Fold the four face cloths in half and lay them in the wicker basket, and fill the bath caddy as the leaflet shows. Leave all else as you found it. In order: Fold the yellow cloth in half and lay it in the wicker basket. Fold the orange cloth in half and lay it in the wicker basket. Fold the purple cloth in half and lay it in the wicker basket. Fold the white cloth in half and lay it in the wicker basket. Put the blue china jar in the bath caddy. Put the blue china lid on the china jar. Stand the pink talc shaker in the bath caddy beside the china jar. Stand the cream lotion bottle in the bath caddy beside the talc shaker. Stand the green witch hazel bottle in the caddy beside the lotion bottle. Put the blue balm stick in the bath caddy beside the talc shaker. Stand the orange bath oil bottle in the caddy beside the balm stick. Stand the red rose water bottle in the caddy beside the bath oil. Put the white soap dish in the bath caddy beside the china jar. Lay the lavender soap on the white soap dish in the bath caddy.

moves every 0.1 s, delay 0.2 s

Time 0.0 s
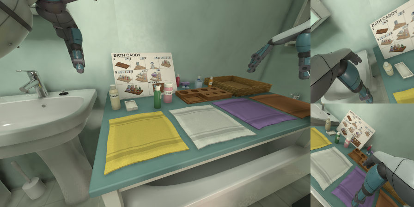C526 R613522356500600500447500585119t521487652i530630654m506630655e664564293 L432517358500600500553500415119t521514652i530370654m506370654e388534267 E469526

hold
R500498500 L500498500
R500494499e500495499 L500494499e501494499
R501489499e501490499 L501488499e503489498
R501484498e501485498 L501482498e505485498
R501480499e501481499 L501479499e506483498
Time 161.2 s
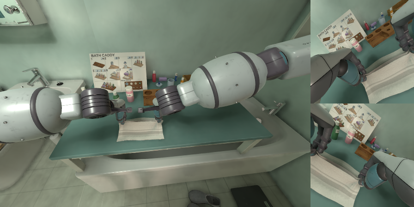C541 R507618349500600502491498600000t520546653i530564655m506563654e617518318 L459617346500600502508502400000t522454653i530433655m506435654e354555273 E494541

R500486502500499500500 L499487500
R500486501 L499486500
R501486501 L499485501
R502485502 L501484502
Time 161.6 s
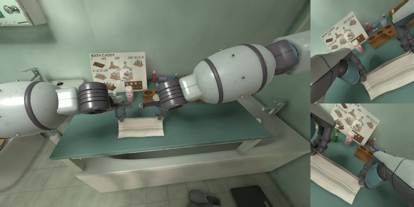C541 R507611350500600502490498599000t520546653i530564655m506563654e618515316 L459611346500600502510502401000t522454653i530433655m506435654e354552273 E494541

R502483504e505494495 L503483502
R504483504 L504483502
R505483504 L504483503
R505484504 L504484503
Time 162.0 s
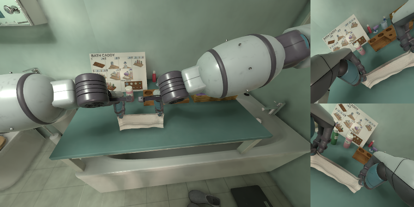C541 R507606350500600502489498599000t520546653i530564655m506563654e620511314 L459605346500600502510502401000t522454653i530433655m506435654e355549274 E494541

R504484505501500500500 L505484504501500500500
R506484507 L507485505502500500500
R508484509501500500500 L508484506e507491509
R510484511502500500500 L510484509502500501500e509489512
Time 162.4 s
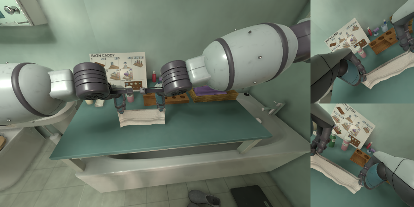C541 R509599352500600502490498599000t520546653i530564655m506563654e622508311 L461599347500600502510502401000t522454653i530433655m506435654e356547277 E494541

R513485512502500500500 L513484512
R515485513502500500500 L514485514502500500500
R515486514 L514485515502500500500
R512489512501500500500 L511489513
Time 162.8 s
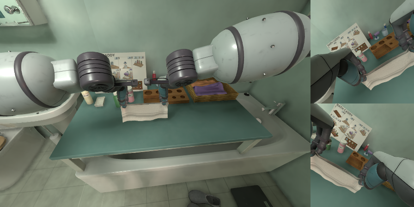C541 R513591357500600505489495599000t520546653i530564655m506563654e627505307 L465591351499600505510505401000t522454653i530433655m506435654e360543281 E494541

R508492509501500500500 L509491509501500500500
R504496505 L504495505
L501498501501500500500
hold
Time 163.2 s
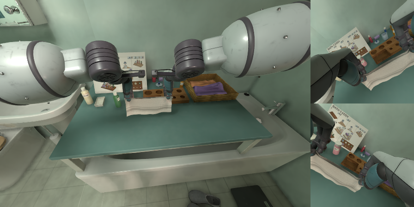C541 R518586362499600506489493599000t520546653i530564655m506563654e631504303 L470586357499600506510506401000t522454653i530433655m506435655e364541287 E494541

hold
hold
hold
hold
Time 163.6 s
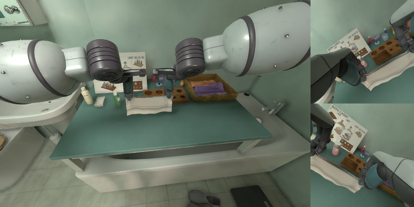C541 R519586362499600507490493599000t520546653i530564655m506563654e631504303 L471585357499600507510507401000t522454653i530433655m506435655e365541287 E494541

hold
hold
hold
hold
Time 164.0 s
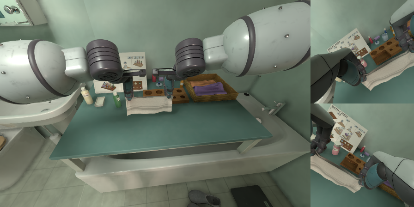C541 R519586362499600507490493599000t520546653i530564655m506563654e631504303 L471585357499600507510507401000t522454653i530433655m506435655e365541287 E494541

hold
hold
hold
hold
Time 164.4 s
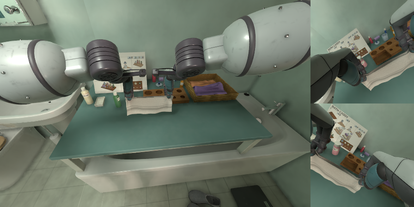C541 R519586362499600507490493599000t520546653i530564655m506563654e631504303 L471585357499600507510507401000t522454653i530433655m506435655e365541287 E494541

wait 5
B500498500
B500494500
B501488500
B502482500
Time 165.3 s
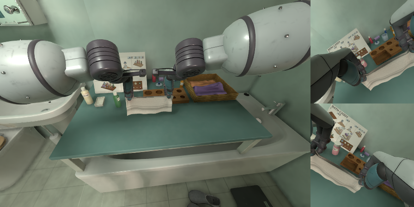C541 R519586362500600507490493599000t520546653i530564655m506563654e631504303 L471585357499600507510507401000t522454653i530433655m506435655e365541287 E494541

R503500501 B502477500
B502473499
B502469499
B502466500
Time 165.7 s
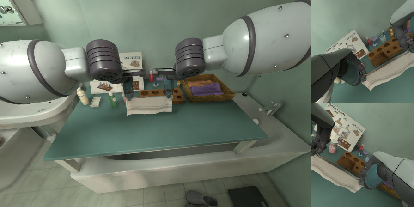C541 R519586362500600507490493599000t520546653i530564655m506563654e630504303 L471585357499600507510507401000t522454653i530433655m506435655e363541287 E494541

B503464500
B503463499
B503463499
B503464500
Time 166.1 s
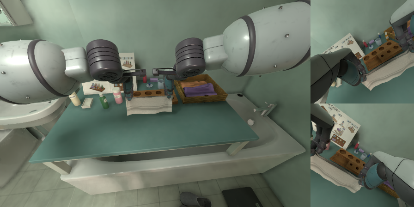C541 R519586362499600507490493599000t520546653i530564655m506563654e629504303 L471585357499600507510507401000t522454653i530433655m506435655e363541287 E494541

B502466500
B502469499
B502472499
B502476500
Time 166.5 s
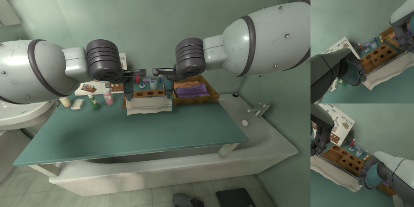C541 R519586362499600507490493599000t520546653i530564655m506563654e629504303 L471585357499600507510507401000t522454653i530433655m506435655e363541287 E494541

B501481500
B501487500
B501493500
hold
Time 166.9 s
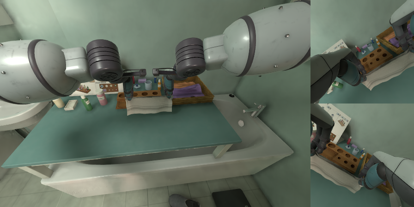C541 R519586362499600507490493599000t520546653i530564655m506563654e630504303 L471585357499600507510507401000t522454653i530433655m506435655e364541287 E494541

hold
hold
L500500500
hold
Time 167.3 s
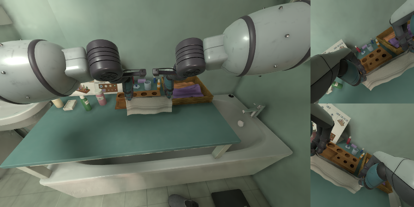C541 R519586362499600507490493599000t520546653i530564655m506563654e631504303 L471585357499600507510507401000t522454653i530433655m506435655e365541287 E494541

hold
hold
hold
R509499503e509507493 L509499503
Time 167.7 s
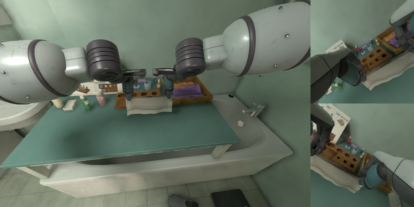C541 R519586362499600507490493599000t520546653i530564655m506563654e631504303 L471585357499600507510507401000t522454653i530433655m506435655e365541287 E494541

R520498507e517510487 L520499507
R534499511501500500500e526512480 L532499512501500501500
R541498514e529511476 L540496517
R543500514501500501500 L543499516501500500500
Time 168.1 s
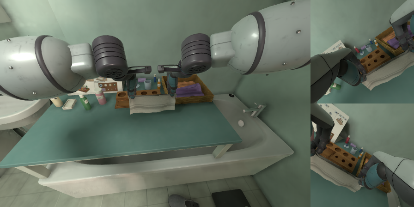C541 R524583364500600507490493599000t520546653i530564655m506563654e635505300 L476583359499600507510507401000t522454653i530433655m506435655e369540290 E494541

R541497516502500501500 L541499516502500500500
R539496518 L538499516e537496525
R538496519 L537499516
R537497520501500500500 L536498518502500500500
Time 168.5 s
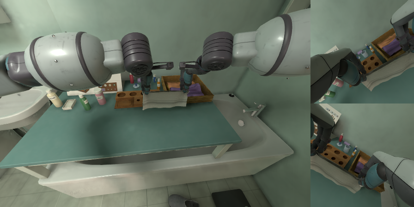C541 R542583370499600509489491599000t520546653i530564655m506563654e646509290 L494582366499600509510509401000t522454653i530433655m506435655e383540303 E494541

R535499521502500500500e515512484 L535498520
R533499522e512511487 L533498522502500500500
R531498522502500500500e509509489 L531498522e532497514
R528498523e507507492 L528497522502500499500e529497512
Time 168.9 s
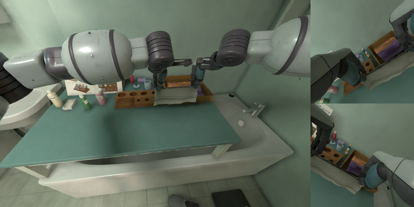C541 R557582379499599511489489599000t520546653i530564655m506563654e654514282 L509582374498599510510510401000t522454653i530433655m506435655e398539312 E494541

R525497524502500500500 L525496523e527496510
R523498524 L522497523502499500500
R521500524502500500500 L520498523503500500500
R519501524502500500500 L519500524503500500500
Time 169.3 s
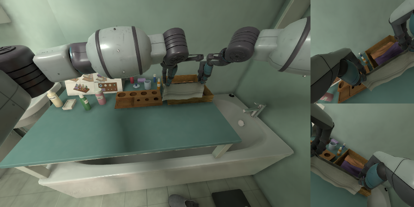C541 R568581390499599512489488599000t520546653i530564655m506563654e657516279 L521581384498599511511512401000t522454653i530433655m506435655e411537318 E494541

R517499525502500500500 L517501525
R515499528502500500500 L515501528502500500500
R514500531502500500500e493502511 L513501531503500500500e519499504
R513501533502500500500 L512501534e520499504
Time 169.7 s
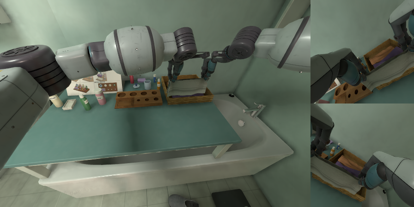C541 R576581400498599514489486598000t520546653i530564655m506563654e656517280 L529581394498599514511514402000t522454653i530433655m506435655e422538321 E494541

R512501534503500500500 L512501536503500499500e521501504
R510501535 L511501536e520502503
R509501535503500500500 L509502535503500500500e521503503
R508502534 L507502534503500500500e520503502
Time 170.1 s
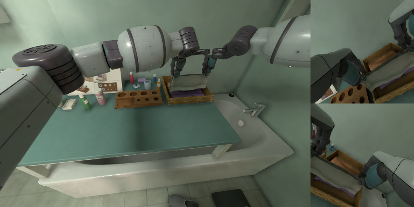C541 R581581414498599516489483598000t520546653i530564655m506563654e652517285 L534581408498599516511516402000t522454653i530433655m506435655e432538323 E494541

R507503531503500500500 L505502533503500500500e520503502
R503502528 L502500531503500500500e516501501
R502503525502500500500 L500502527503500500500e513503501
R500502522502500500500 L498501524e510503500
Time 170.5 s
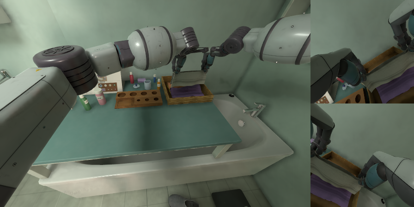C541 R585582429498598519489481598000t520546653i530564655m506563654e646517293 L537582423497598518511518402000t522454653i530433655m506435655e442538324 E494541

R499503519 L497502520e508503500
R498505517 L496504519e506503499
R498509515 L496507518e508505500
R498507515 L497508517e508505500
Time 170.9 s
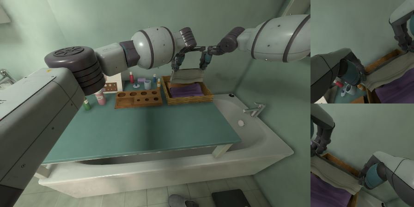C541 R584583438498598520489480597000t520546653i530564655m506563654e641517299 L537583432497598520511520403000t522454653i530433655m506435655e448539325 E494541

R499508515 L497509515e508506500
R498509514 L498509513e508505500
R498509512 L499508511
R498509508 L499507508
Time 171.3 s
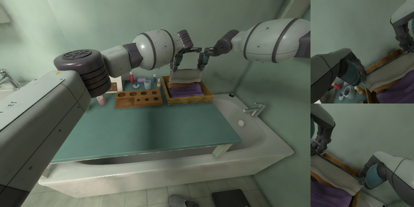C541 R584587444498598520489480597000t520546653i530564655m506563654e636519304 L536586439497598520511520403000t522454653i530433655m506435655e452541325 E494541

R500506505 L499504506
hold
L500501500
hold
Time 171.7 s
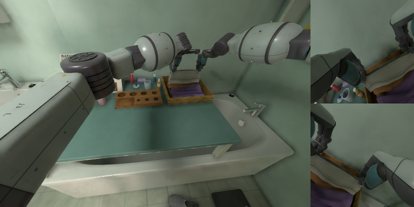C541 R583590447498598520489480597000t520546653i530564655m506563654e633521307 L535589442497598520511520403000t522454653i530433655m506435655e455543325 E494541

R500500500 L500500500
hold
hold
hold
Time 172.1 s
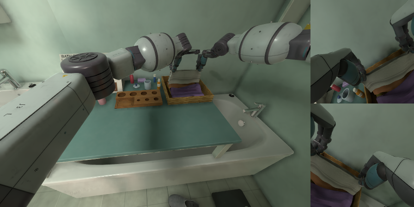C541 R583590447498598521489479597000t520546653i530564655m506563654e633521307 L535589442497598520511521403000t522454653i530433655m506435655e455543325 E494541

hold
hold
hold
hold
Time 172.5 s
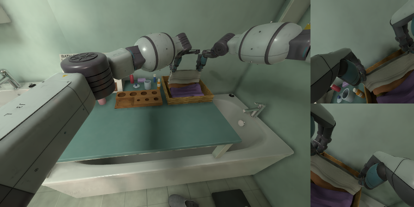C541 R583590447498598521489479597000t520546653i530564655m506563654e633521307 L535589442497598520511521403000t522454653i530433655m506435655e455543325 E494541

hold
hold
hold
hold
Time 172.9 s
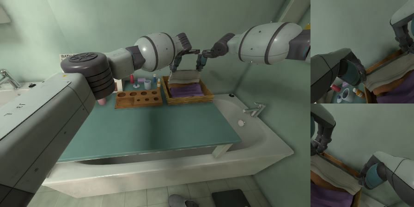C541 R583590447498598521489479597000t520546653i530564655m506563654e633521307 L535589442497598520511521403000t522454653i530433655m506435655e455543325 E494541

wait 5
R501502497 L500502497
R502504494 L501504494501501500500
R503505491501500500500 L501507491
R502505489502500501500 L501507489501500500500
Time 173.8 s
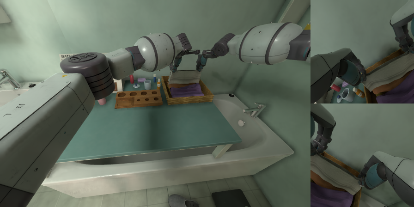C541 R583590447498598521489479597000t520546653i530564655m506563654e633521307 L536589442497598520511521403000t522454653i530433655m506435655e455543325 E494541

R502505488 L502508487501500500500
R501505488501500500500 L503507486502500500500
R500505487501500500500 L501506486
R500505486502500500500 L500505486501500500500e489500500
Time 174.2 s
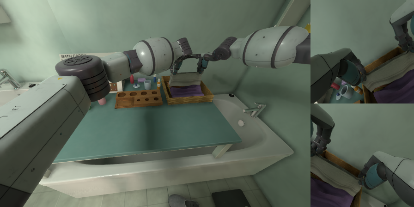C541 R584592442497597523489477597000t520546653i530564655m506563654e637521304 L536593437498597523510523403000t522454653i530433655m506435655e451545325 E494541

R501505485 L500505486501500500500e490499500
R501505485501500501500 L501505486501500500500
R502505486501500501500 L501506487501500500500
R502507486 L501507487
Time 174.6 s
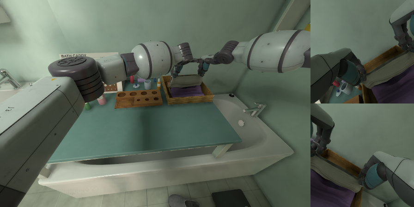C541 R584594436497597525489475596000t520546653i530564655m506563654e642522299 L537595431498597525510525404000t522454653i530433655m506435655e446546325 E494541

R502507486 L501507487
R502507486500500500500 L501507487
R501508486 L501508487
R502510487 L502509487e497502500
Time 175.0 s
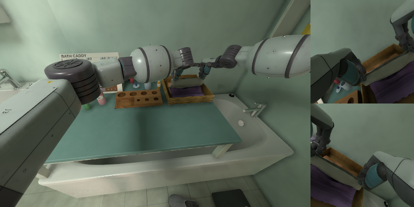C541 R585597431497597526489474596000t520546653i530564655m506563654e646524295 L537597426498597526510526404000t522454653i530433655m506435655e442548324 E494541

R502510488 L502510488e498501500
R502510490 L502510489
R501511490 L501511490
R501512492499500500500 L501511491
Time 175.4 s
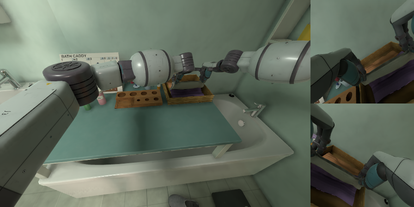C541 R586601426497596526489474596000t520546653i530564655m506563654e649525292 L538601420498597526511526404000t522454653i530433655m506435655e440549324 E494541

R500512492 L500511492499500500500
R500513492498500500500 L500512492498500500500
R501514493 L500513493
R501514494e502507499 L501514494499500500500
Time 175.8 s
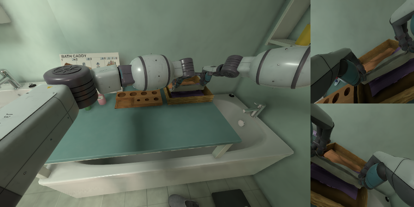C541 R586606421497597525490475596000t520546653i530564655m506563654e651527290 L538606416498597525510525404000t522454653i530433655m506435655e439552324 E494541

R501515495498500499500e501507500 L501515495498500500500
R501514496 L501514496498500500500
R500514497498500500500 L500515497498500500500
R500514497498500500500 L499515498498500500500e501504500
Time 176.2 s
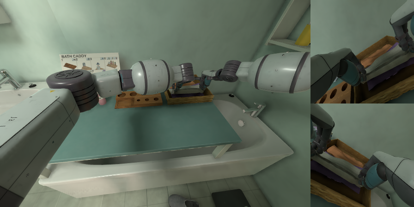C541 R586612419497597523489477597000t520546653i530564655m506563654e652530290 L539612414498597523510523403000t522454653i530433655m506435655e439555324 E494541

R500514498497500500500 L500514498497500500500
R501514499 L501513499
R501511499498500500500 L501511499498500500500
R501509499 L500508498
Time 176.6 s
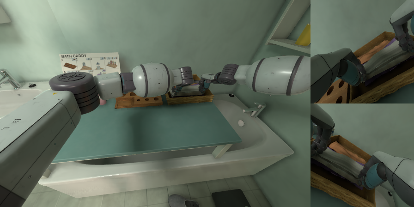C541 R587618418498598519489481598000t520546653i530564655m506563654e651531291 L539618412498598519510519402000t522454653i530433655m506435655e439557323 E494541

Rm501490495 L499504498
L499502499
hold
hold
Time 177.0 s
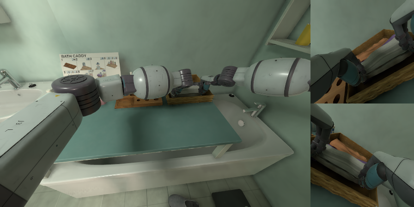C541 R587621417498598518489482598000t520546653i530564655m507563654e650532292 L539621412498598518510518402000t522454653i530433655m506435655e440559323 E494541

hold
Rt504525490i499485493m499497497 Lt502476490i499515493m500505496
R499499500t502504497i500505500m499509500 L500500501499500500500t500496497i500498498m500493499
R499498500t501490500i500509498m499514500 L500499500t499510500i500487500m500486500
R500498500t502487500i501514499m500517501 L501498500t499513500i500486499m500485500
R500498499499499499500t501485501i501516499m500513501 L501498500t500515501i500487500m500488500
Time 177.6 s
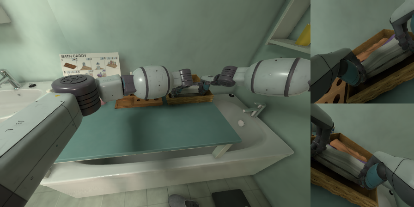C541 R587621417498598518489482598000t520547653i529565655m506564654e650532292 L539621412498598518510518402000t522454653i530432655m506434654e440559323 E494541

R499498499t500493501i500510501m500506501 L501498499t500507500i500495500m500495500
R499497500t500499500i500503500 Lt500501500m500500501
R499497500 L500498499i500502500m500501500
R500497499 L500497499499499499500m500501500
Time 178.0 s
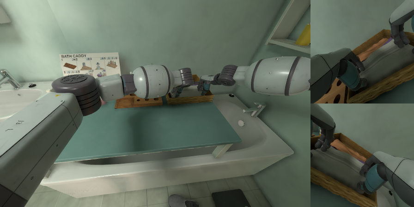C541 R587620417498598517488483598027t521534653i530581654m506582654e650531292 L539621412498599517510517402028t521466653i530418654m506418654e440559323 E494541

R501496497499500500500i500499500 L501495498i500501500
R501495496 L501494497499500500500
R500494497 L501493496
R501494497499500500500 L500493496
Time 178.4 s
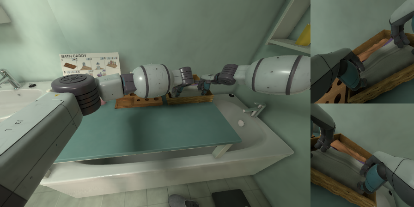C541 R587619417498599517488483598027t522534653i530582654m506582655e651530291 L539620411499599516511516402027t521466653i530419654m506418654e440559323 E494541

R501492496 L499492496499500500500e498492501
R501491495499500500500 L499490497
R500489495 L500487496499500500500
R500486495498500500500 L501487495498500500500
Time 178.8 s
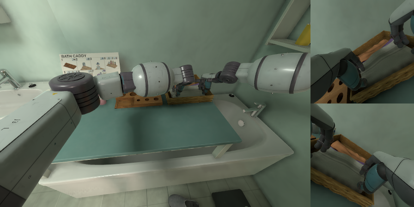C541 R587616415498599516488484598026t522535653i530581654m506582655e651529290 L540616409499599515511515402027t521466653i530419654m506418654e439557323 E494541

R501483496 L500485496
R502483495498500500500 L500484496498500500500
R502482494 L500482494
R502480493498500500500e505496492 L500481490498500500500e495488500
